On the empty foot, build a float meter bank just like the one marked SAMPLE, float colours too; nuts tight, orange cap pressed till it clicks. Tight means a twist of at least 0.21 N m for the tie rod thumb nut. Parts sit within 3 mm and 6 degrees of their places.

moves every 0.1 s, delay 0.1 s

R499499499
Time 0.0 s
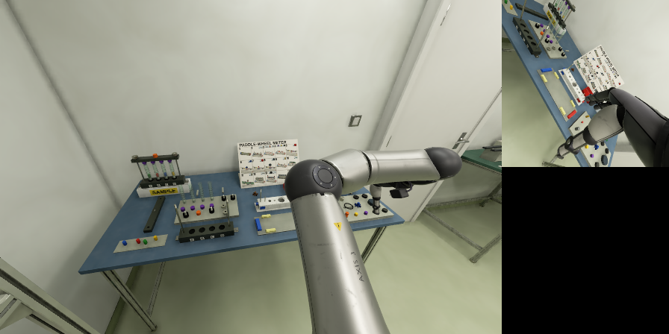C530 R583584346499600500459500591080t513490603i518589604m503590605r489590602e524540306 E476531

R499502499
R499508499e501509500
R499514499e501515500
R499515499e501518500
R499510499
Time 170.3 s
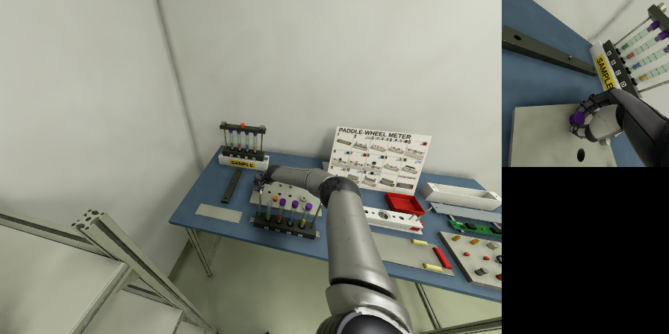C540 R510653395499600500456500590018t512522605i520552606m506553606r491534555e552574316 E476540

Ri499499499r500500497
Ri500497499m500496499
Rr500500498
R500493498t500506499r500500498
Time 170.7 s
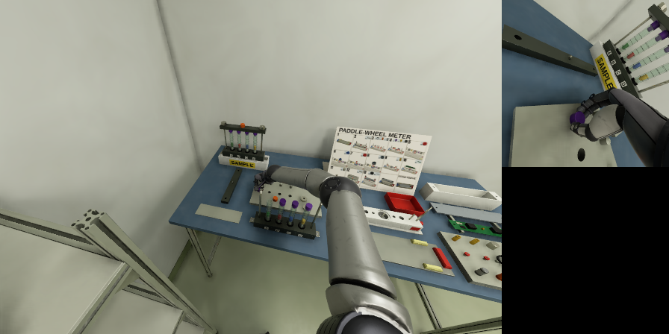C540 R510653395499600500456500590017t513524605i520553605m505553606r491534553e552574316 E476540

R500482497m500495498r500500498
R501468492500503500500
R502457482500506500500t500507498r500501498e520464490
R504451472500510500500e527459485
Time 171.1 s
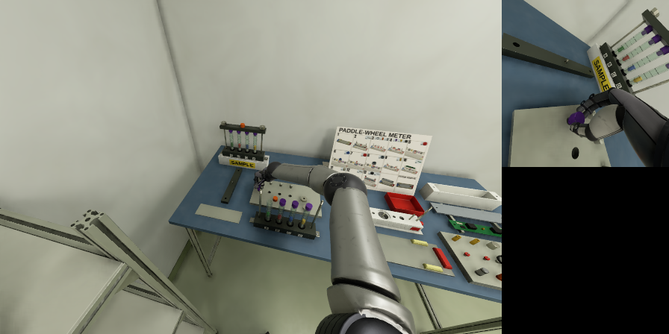C540 R510645393499600500458500591017t513523605i520553605m506552606r491534550e555568315 E476540

R505449465500512500500e531460480
R506449460500513500500t500509498i499497499r500501499e534466476
R506450457500513499500r500501499
R507452455500512499500t500510498i499496499m499495498r500501498
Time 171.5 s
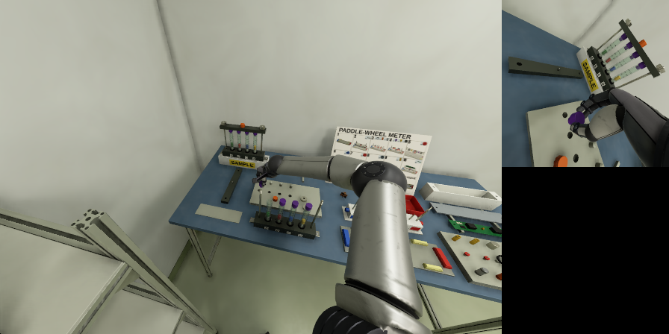C540 R512631383498600500470499595016t513523605i520553605m506552606r491535549e563558310 E476540

R507454453499512499500
R508458451499512500500
R508462449499513500500
R508471449499512500500e530506475
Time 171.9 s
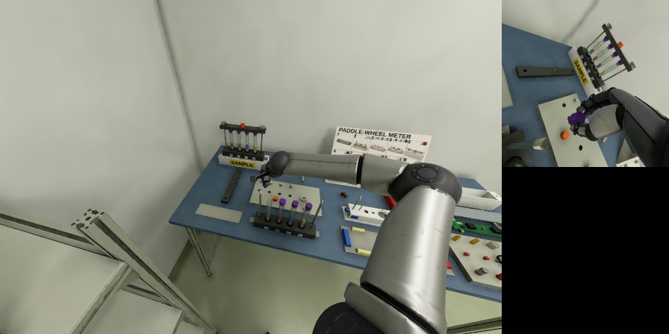C540 R514616368499600500483499599016t513524605i520553605m505552606r491536547e574552301 E476540

R507482451499511499500e527512479
R506496459499508499500e520515485
R504507470499506499500
R502510482499504500500
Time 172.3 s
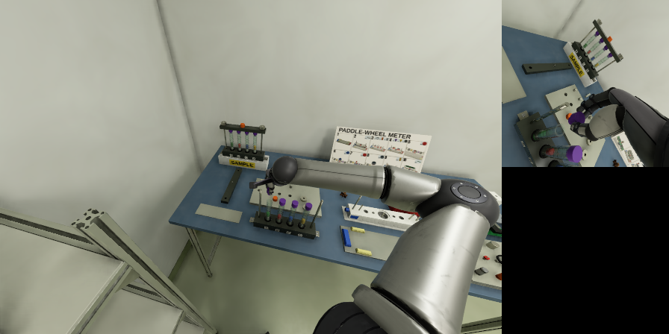C540 R517611352499600501496499600016t513524605i520553605m505552606r491536547e584555293 E476540

R500508492t499508498
R499503497500501500500t499506498i500497499m500496499
Rr500499501
hold
